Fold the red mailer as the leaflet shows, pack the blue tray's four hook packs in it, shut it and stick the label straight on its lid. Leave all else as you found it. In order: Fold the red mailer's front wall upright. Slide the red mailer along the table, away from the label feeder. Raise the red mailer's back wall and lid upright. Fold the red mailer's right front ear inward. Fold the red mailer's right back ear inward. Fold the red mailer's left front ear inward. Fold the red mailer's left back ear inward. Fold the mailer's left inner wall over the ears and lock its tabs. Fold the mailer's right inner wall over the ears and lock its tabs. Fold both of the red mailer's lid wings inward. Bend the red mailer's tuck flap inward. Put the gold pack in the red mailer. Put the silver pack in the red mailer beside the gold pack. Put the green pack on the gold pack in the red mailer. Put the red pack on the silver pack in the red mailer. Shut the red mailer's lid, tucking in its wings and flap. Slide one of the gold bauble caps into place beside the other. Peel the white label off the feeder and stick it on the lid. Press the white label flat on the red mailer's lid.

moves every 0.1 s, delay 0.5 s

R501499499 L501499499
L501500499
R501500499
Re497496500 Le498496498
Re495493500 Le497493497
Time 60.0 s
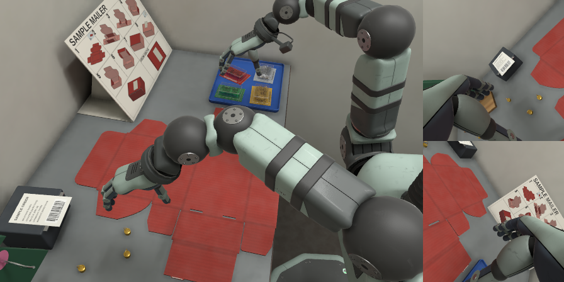C547 R519636441500600500400500505080t513490603i518589604m503589605r489590602e576575386 L466632336500600500600500495081t513510603i518411604m503411605r489410602e548585294

Re494491501 Le496491497
Re494490501 Le496491497
Re494488501 L501500499e496489497
R501500499e493487502 Le495488496
Re491486503 Le494486496
Re491484503 Le494485497
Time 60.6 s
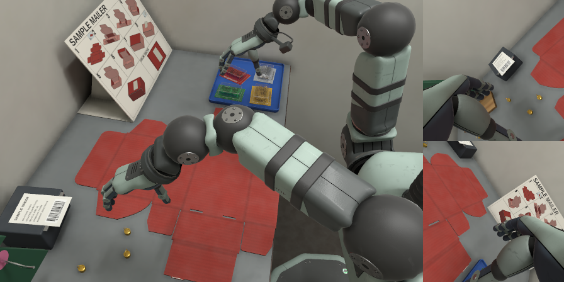C547 R520636441500600500400500505080t513490603i518589604m503589605r489590602e575572386 L466632336500600500600500495081t513510603i518411604m503411605r489410602e547583293

Re491483504 Le493485497
Re490483505 Le492485497
Re489483505 Le492485497
Re489483506 Le492485498
Re490483507 Le493485499
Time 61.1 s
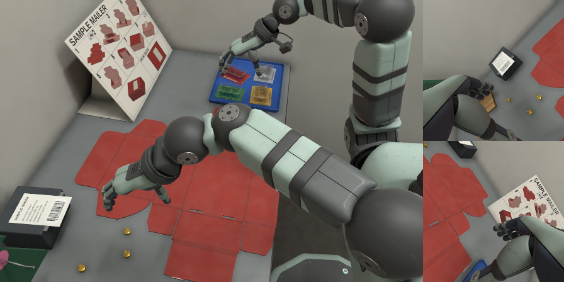C547 R519636441500600500400500505080t513490603i518589604m503589605r489590602e571564387 L466632336500600500600500495081t513510603i518411604m503411605r489410602e545575291

Re490484508 Le493485499
Re490484508 Le492486499
Re489484508 Le492486500
Re489485509 Le492486500
Re489485510 Le492487501
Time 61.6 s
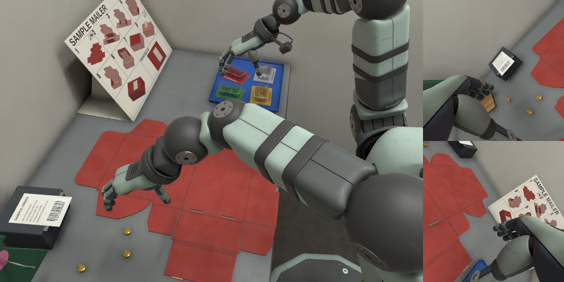C547 R519636441500600500400500505080t513490603i518589604m503589605r489590602e566555390 L466632336500600500600500495081t513510603i518411604m503411605r489410602e541567289

Re489486510 Le491487501
Re490486511 L501499499e492487501
Re490487511 Le492488502
R501498499e491489509 Le493490502
Re492492508 Le494492501
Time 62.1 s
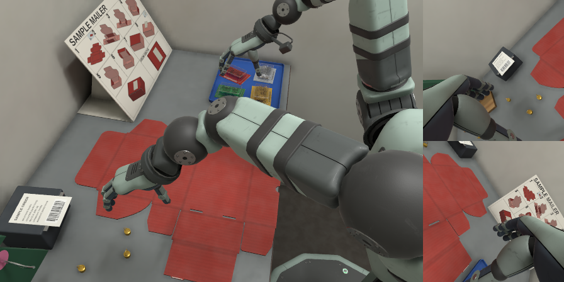C547 R519636441500600500400500505080t513490603i518589604m503589605r489590602e561546395 L466632336500600500600500495081t513510603i518411604m503411605r489410602e537558289

Re494494507 Le495494501
Re495495505 L501498499e496495501
hold
Re497498503 Le497498501
hold
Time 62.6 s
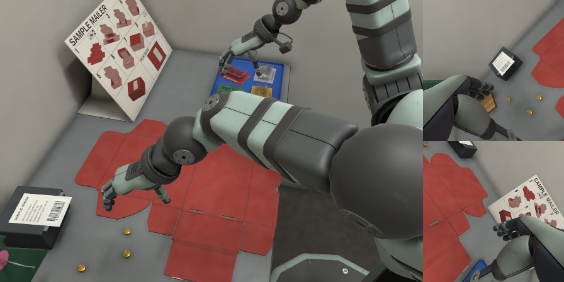C547 R519636441500600500400500505080t513490603i518589604m503589605r489590602e557539400 L466632336500600500600500495081t513510603i518411604m503411605r489410602e534552290

hold
hold
R501498499
hold
hold
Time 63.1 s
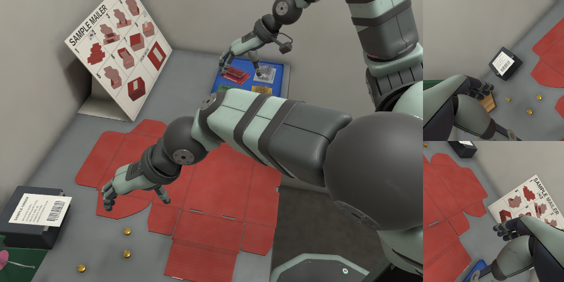C547 R519636441500600500400500505080t513490603i518589604m503589605r489590602e555537402 L466632336500600500600500495081t513510603i518411604m503411605r489410602e532550290

L501499498
R499499498 L500499497 B499499499
R497499496 L498499495 B498498498
R496499494 L497499494 B496497498
R494499493500499500500 L497499492500499500500 B495496497
R493498492 L496499490 B494495496
R491498491500499500500 L494499489500499500500 B494494495
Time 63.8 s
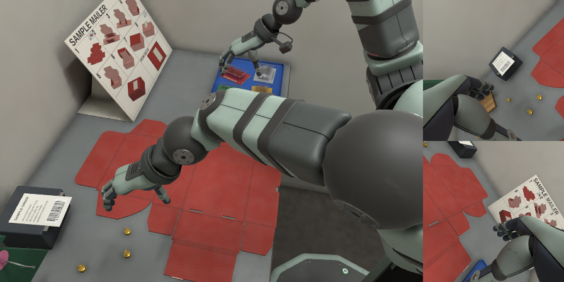C547 R519636441500600500400500505080t513490603i518589604m503589605r489590602e555538402 L466632336500600500600500495081t513510603i518411604m503411605r489410602e532550290

R489499489 L493499488500499500500 B492493495
R487500489500499501500 L492499486500499500500 B491492494
R487499487500498501500 L492499485500498500500 B491492493
R486498486 L491499484 B490492493
R484499486500499500500 L489500482500499501500 B489491493
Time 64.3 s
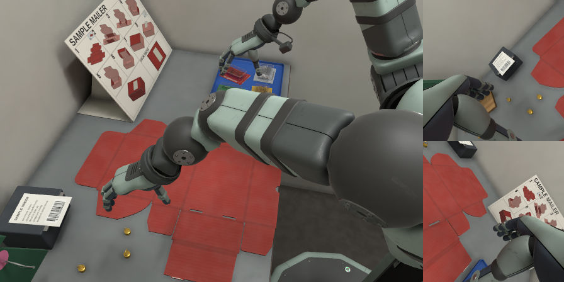C547 R519635441500600500400500505080t513490603i518589604m503589605r489590602e557538402 L466632336500600500600500495081t513510603i518411604m503411605r489410602e534550291

R483499484500498500500 L489499481501498501500 B488490492
R483499484 L489499482 B488489491
R483499485500499500500 L489499482500498500500 B488489491
R482499485501498500500 L488499481 B488489492
R482499483 L488499480500499500500 B488490492
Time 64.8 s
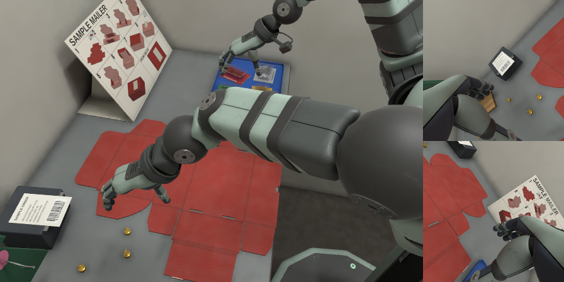C547 R519636441500600500400500505080t513490603i518589604m503589605r489590602e561539401 L466632336500600500600500495081t513510603i518411604m503411605r489410602e537551293

R482499482500498500500 L488500479500498500500 B487489491
R482499483 L488499480500498500500 B487489491
R483499485500498501500 L489499482500498500500 B488490491
R483499485500498501500 L489499483 B488490491
R483499485 L489500482500499500500 B489490492
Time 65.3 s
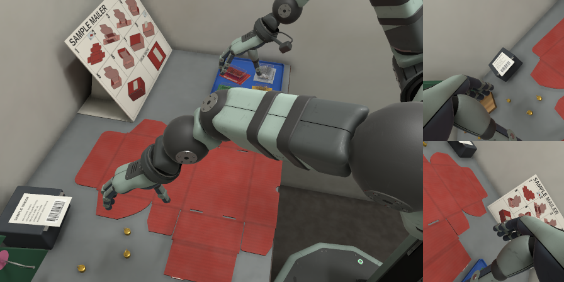C547 R519636441500600500400500505080t513490603i518589604m503589605r489590602e566541400 L466632337500600500600500494081t513510603i518411604m503411605r489410602e541553295

R484499486500499500500e492507488 L490499483500498500500 B489490493
R486499487500498500500 L490499484 B490491493
R487499488 L491500485 B490492493
R488499489500499500500 L492499487500499501500 B491493494
R489499489500499500500 L493499488 B492493495
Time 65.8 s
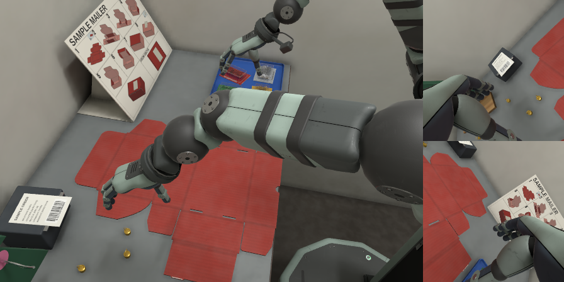C547 R520635441500600500400500506080t513490603i518589604m503589605r489590602e573543401 L466632337500600500600500494081t513510603i518411604m503411605r489410602e545555299

R491499491 L494499489500499500500 B494494495
R492500493500499500500 L495499491 B495495496
R493500494 L496500493500499500500 B495496497
R496499495 L498500495 B496497498
R499499497 L500499496 B498498498
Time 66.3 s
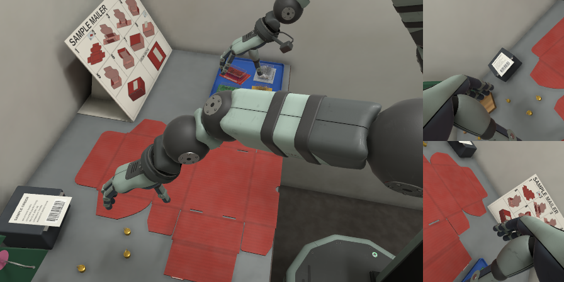C547 R520635441500600500400500506080t513490603i518589604m503589605r489590602e577545401 L466632337500600500600500494081t513510603i518411604m503411605r489410602e548557302

R499499498
hold
L500500500
hold
hold
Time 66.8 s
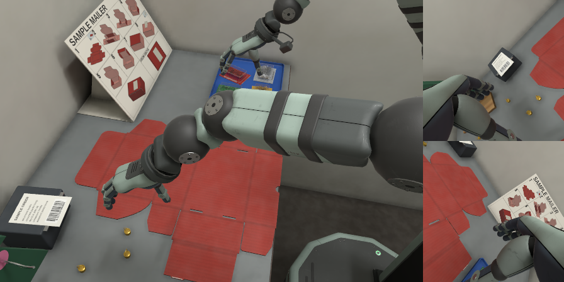C547 R520635441501600500400501506080t513490603i518589604m503589605r489590602e579546402 L466632337500600500600500494081t513510603i518411604m503411605r489410602e549558304

hold
Rm500499500
Ri498500500m500484499r500491501
Ri496500500m500463488r500464495
Ri496500500m501452468r502446473
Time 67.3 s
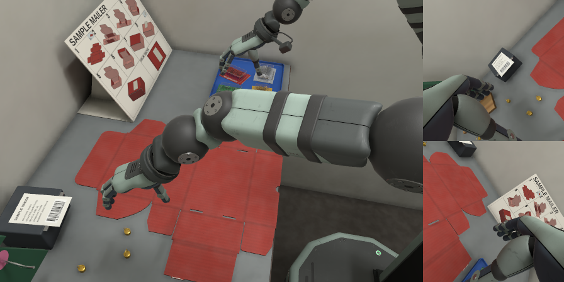C547 R520636441501600500400501506080t513490603i518589604m503589605r489590602e579546402 L466632337500600500600500494081t513510603i518411604m503411605r489410602e549558304

Ri497500500m502463463r502455456
Rm502482471r502478462
Rr501495479
Rm500498494
Rm500500496r500500495
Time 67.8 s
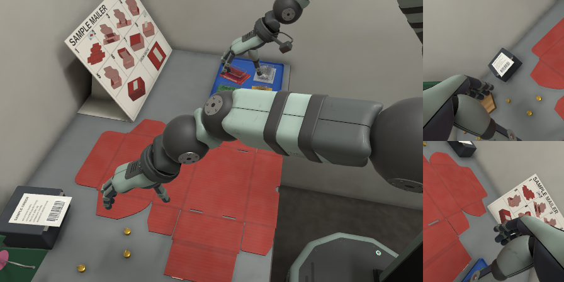C547 R520636441501600500400501506069t513490603i514589604m504554594r489556597e579546402 L466632337500600500600500494081t513510603i518411604m503411605r489410602e549558304

B495498499
B485493496
B474488493
B472487493
B480491495
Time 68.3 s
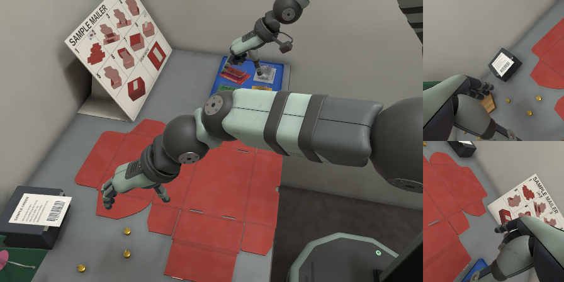C547 R520636441501600500400501506060t513489603i513589604m505536564r492533558e579546402 L466632337500600500600500494081t513510603i518411604m503411605r489410602e549558304

hold
hold
hold
hold
hold
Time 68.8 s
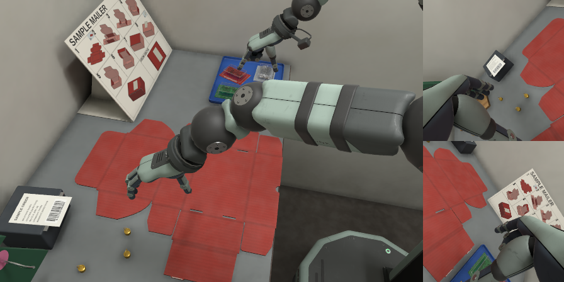C547 R535634447499600500400499508061t513489603i513589604m505537562r491534556e592546405 L479630344499600500600501492081t513510603i518411604m503411605r489410602e560557308

hold
hold
hold
hold
hold
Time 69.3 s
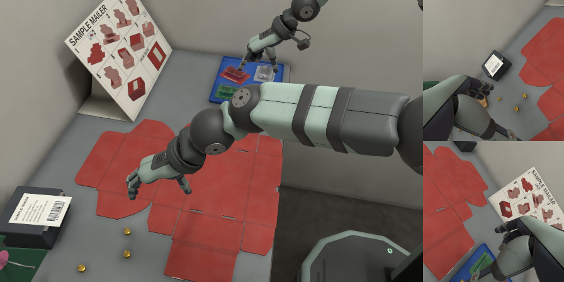C547 R533636446501600500400501508061t513489603i513589604m505537562r491534556e592546405 L476632343500600500600500492081t513510603i518411604m503411605r489410602e560558308

R505504492500500502500t500501500i500499500e502498500 L507504504500506500500
R508509484500499503500t500507502i500493502m500500499r500500499e504496500 L511509509500513500500
R508511481500498503500t500501500i500499500m499500500r501500500e504496500 L511512510500516500500
R507511481500499503500t500503501i500498501m500500501r501500500e504496501 L509513510500516500500
R507512481500499503500m500500501r500500501e504496503 L510514511501515500500
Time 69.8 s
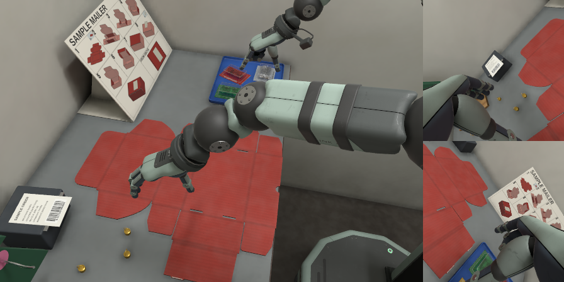C547 R533636446501600500400501508061t513489603i513589604m505537562r491534556e592546405 L477632343500600500600500492081t513510603i518411604m503411605r489410602e560558308

R508511481500498504500t500503501i500497501e503497504 L511514511501515500500
R508511481500498504500t500506501i500493501m500500499r499500500e502498505 L512513511500516500500
R508512481500499503500t500501500i500499500e501499506 L511513510500516500500
R508512481500499503500t500502500i500499500e499500507 L510513510500515500500
R507512481500499503500t500510501i500491501m500500499r500500499e498501507 L509513511500515500500
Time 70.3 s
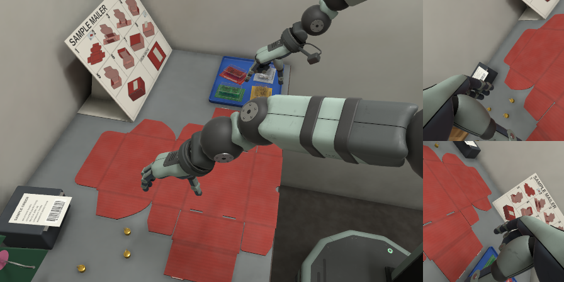C547 R536642437495600500400495506055t513493604i513586605m505537563r492534555e595544406 L482639349500600500594500466081t513510603i518411604m503411605r489410602e559559304

R507512481500499503500t500500499i500499500m500500501r501500500e497503507 L510512511501515500500
R507512481500499503500t500501497i500498495m500500501e495504507 L510511510501515500500
R507511481500498503500t500502496i499499497 L510511510500516500500
R507511482500498504500t500512501i500488500m500500498r500500498 L511512511500516500500
R507512483500499504500t500499499i500502498m500500499r499500500e491509497 L511512511500515500500
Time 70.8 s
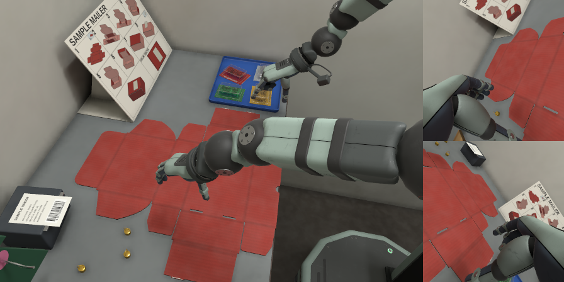C547 R540648426489599500401489503048t513498605i513580606m505537562r491534555e596543409 L487646355500600499580499440081t513510603i518411604m503411605r489410602e557563303

R507512483500499503500t500499495i500500494e491509503 L511513511500515500500
R508513483500499503500t500497493m500500501r500500501 L511513511500516500500
R508513482500499503500t499501493i499499493e488512497 L510513511500515500500
R508513481500498503500t500505496i500497499e489513501 L510513511500515500500
R508513482500498504500t500510499i501490499m500500498r500500498e488514501 L510513511500515500500
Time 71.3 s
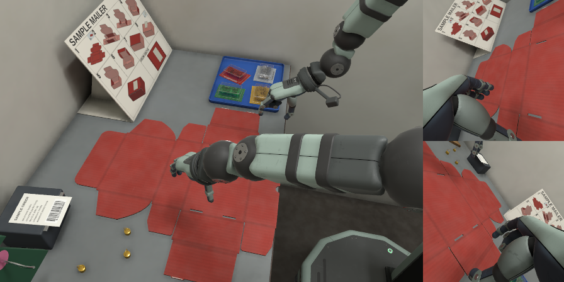C547 R542655416482598500402482501035t513506604i513571605m505537561r492534554e593546409 L492653360500600500559500419081t513510603i518411604m503411605r489410602e554567303

R508513483500499503500t500501498i500500498m501500500r500500501e487516496 L510512512500516500500
R508513483500499503500t500501495i500499494m500500501r500500501e487517492 L510511512501516500500
R508513482500499503500t500501500i500500499m500500501r500500501e487519488 L510512511501515500500
R508513481501499503500t500511498i501489498m500500498r500500498e486522485 L510513510500515500500
R507512481501499504500t500499498i500499498m499500500r500501500e485527482 L511512510500515500500
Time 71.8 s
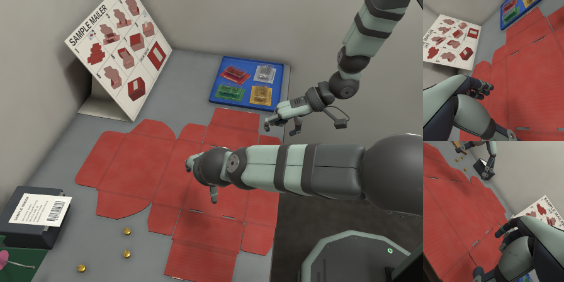C547 R546662406477597499403477498033t513508596i513571597m505537562r492534555e587552408 L497661366500600499533499406081t513510603i518411604m503411605r489410602e552574306

R507511482500499504500t500499496i500500497m500500501r500500501e486531482 L511512509500514500500
R505506488t500496497m500500501r500500501 L507507506500509500500
R502501495
Ri500501500
L502499500
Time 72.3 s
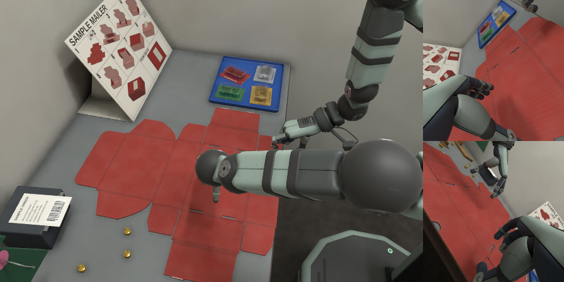C547 R549669397471596499404471496022t513515593i513563593m505537561r492534554e580562401 L502668372500600500504500400081t513510603i518411604m503411605r489410602e549581312

hold
hold
R503500500
R504499500 L502498500
hold
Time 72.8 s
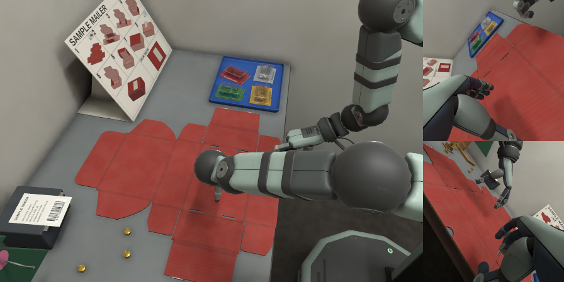C547 R550671393469595499405469495029t513511591i513568591m505537562r492534556e578568397 L504670374500600500496500400081t513510603i518411604m503411605r489410602e549583313

hold
hold
R503507501500501501500e492517499 L501512502
R504512501500501503500e487534494 L501523504
R503515500500502503500e487542492 L501527503
R503514498500502503500e490541492 L502524501
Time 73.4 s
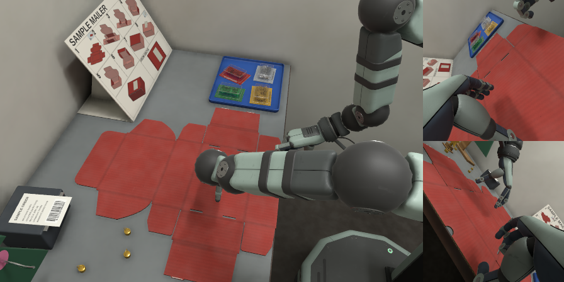C547 R550671393469595499405469495029t513511591i513568591m505537562r492534556e578568397 L504669374500600500497500400081t513510603i518411604m503411605r489410602e549583313

R503509498 L502515500
R503504499 L502507499
L502502499
hold
hold
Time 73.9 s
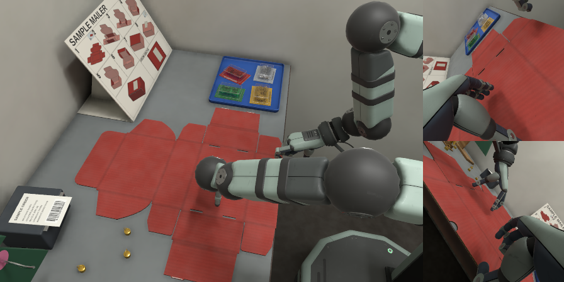C547 R551676394467594499406467497029t513511591i513568591m505537562r492534556e573584394 L504679375501600500497500400081t513510603i518411604m503411605r489410602e548591315

R501503501 L502502500
R500506502 L502503500
R499508502499501500500e496506510 L504503499
R499509502e496507514 L506503499
R499509502500501500500e497505514 L508502499m501502501
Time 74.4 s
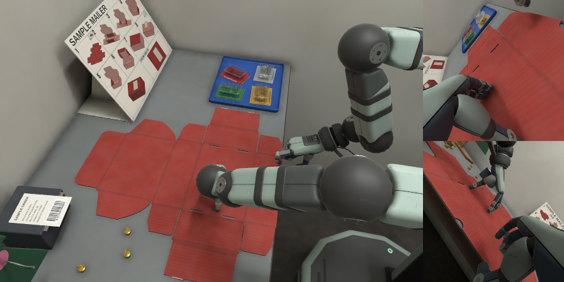C547 R551678393466594500406466498029t513511591i513568591m505537562r492534556e572587393 L504682375500600501497501400081t513510603i518411604m503410605r489410602e548593315

R499508502e498502512 L509502499
R498507502e498500510 L508502499m502502501
R499507501500501500500e499500508 L508502499
R500504500 L506502499m503503501
hold
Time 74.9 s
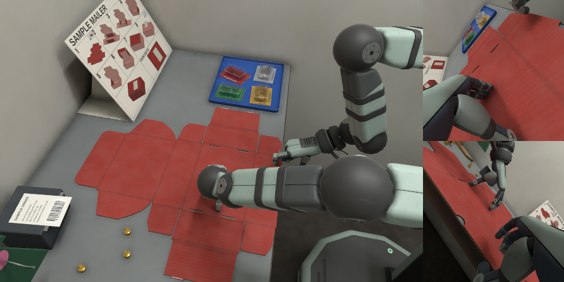C547 R550682394466594499406466499029t513511591i513568591m505537562r492534556e571590398 L505682375500600501497501400081t513510603i518411604m502409605r489410602e548592315

hold
R503500500 Lm502504501
hold
R501500500
R493501500e502485497 Lm502504502
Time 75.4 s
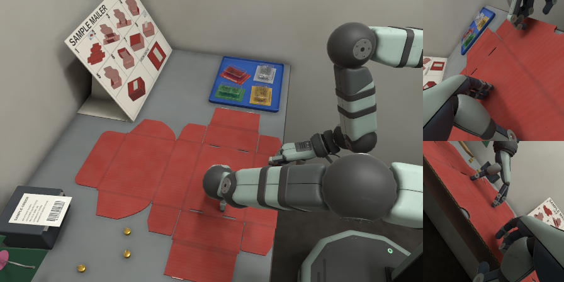C547 R548685395466594500406466500029t513511591i513568591m505537562r492534556e570590401 L507682375500600501497501400081t513510603i518411604m503409605r489410602e548590314

R486502499e504479494 Lm502505502
R488501499e503484496
R495501499e502491500
R497499500e501494503 Lm501504501
R498499500e500495503
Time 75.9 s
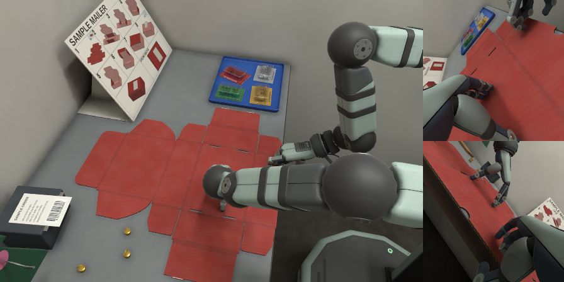C547 R546686395466594500406466500029t513511591i513568591m505537562r492534556e571588401 L507682375500600501497501400081t513510603i518411604m504409605r489410602e548590314

R499497500e500494505 Lm500504501
R501497500500500500500t500501500e500495507
R501496500e500496508
R501496499e500496507 Lm500504500
R500495499e501495507
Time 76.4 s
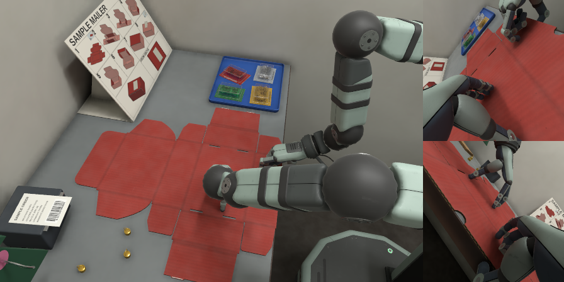C547 R542686395466594500406466500029t513510591i513568591m505537562r492534556e571584402 L507682375500600501497501400081t513510603i518411604m504410606r489410602e548590314

R499494500e501493506
R498494501t499502499e502492505 L502502498
R496493501e502491504 Lm501504501
R494492502t498504498e503488502
R491490502e504486501
